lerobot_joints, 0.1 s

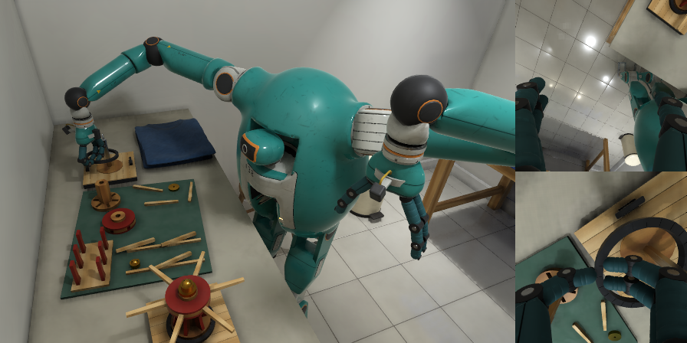R joints 29 99 -41 89 -79 69 -32, 351 -585 91, 1 1 -100, -85 -52 -1, 6, tips 0 -13 129, 12 10 131, -12 10 130. L joints 117 110 -79 125 -58 105 -48, 271 368 367, 0 0 -100, 0 -100 0, 126, tips 0 75 145, 12 -74 147, -12 -74 147. Torso joints 487. Base. Camera 769 502 792, -63 -53 -57, -66 75 4
{"right_j1.pos": 28.5, "right_j2.pos": 98.9, "right_j3.pos": -41.5, "right_j4.pos": 88.5, "right_j5.pos": -79.0, "right_j6.pos": 69.2, "right_j7.pos": -31.6, "right_grip.pos": 5, "right_thumb_x.pos": 0.0, "right_thumb_y.pos": -13.4, "right_thumb_z.pos": 128.8, "right_index_x.pos": 11.5, "right_index_y.pos": 10.4, "right_index_z.pos": 130.7, "right_middle_x.pos": -11.5, "right_middle_y.pos": 9.6, "right_middle_z.pos": 130.2, "left_j1.pos": 116.6, "left_j2.pos": 110.4, "left_j3.pos": -79.2, "left_j4.pos": 124.5, "left_j5.pos": -58.3, "left_j6.pos": 104.6, "left_j7.pos": -47.8, "left_grip.pos": 100, "left_thumb_x.pos": 0.0, "left_thumb_y.pos": 75.2, "left_thumb_z.pos": 145.4, "left_index_x.pos": 11.5, "left_index_y.pos": -74.0, "left_index_z.pos": 146.6, "left_middle_x.pos": -11.5, "left_middle_y.pos": -74.0, "left_middle_z.pos": 146.6, "t1.pos": 486.7, "forward.pos": 0.0, "left.pos": 0.0, "turn_left.pos": 0.0}

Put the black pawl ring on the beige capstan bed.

{"right_j1.pos": 27.4, "right_j2.pos": 95.8, "right_j3.pos": -42.8, "right_j4.pos": 87.7, "right_j5.pos": -81.9, "right_j6.pos": 66.6, "right_j7.pos": -30.8, "right_grip.pos": 0, "right_thumb_x.pos": 0.0, "right_thumb_y.pos": -9.2, "right_thumb_z.pos": 126.7, "right_index_x.pos": 11.5, "right_index_y.pos": 5.7, "right_index_z.pos": 128.3, "right_middle_x.pos": -11.5, "right_middle_y.pos": 6.0, "right_middle_z.pos": 128.1, "left_j1.pos": 116.6, "left_j2.pos": 110.5, "left_j3.pos": -79.3, "left_j4.pos": 124.5, "left_j5.pos": -58.4, "left_j6.pos": 104.6, "left_j7.pos": -47.9, "left_grip.pos": 100, "left_thumb_x.pos": 0.0, "left_thumb_y.pos": 75.1, "left_thumb_z.pos": 145.4, "left_index_x.pos": 11.5, "left_index_y.pos": -74.1, "left_index_z.pos": 146.5, "left_middle_x.pos": -11.5, "left_middle_y.pos": -74.1, "left_middle_z.pos": 146.5, "t1.pos": 486.8, "forward.pos": -0.1, "left.pos": 0.1, "turn_left.pos": 0.0}
